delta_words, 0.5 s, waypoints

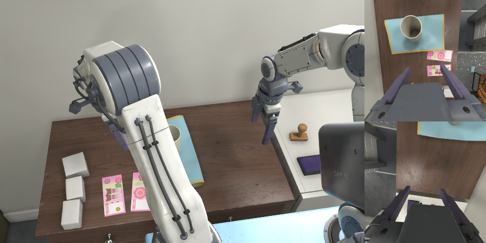R 234 761 620, 0 100 0, -22 0 98, 79. L -172 744 586, 17 98 4, 24 0 -97, 80. Camera 942, 0 76 65, 100 0 0

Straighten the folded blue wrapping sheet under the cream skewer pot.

done
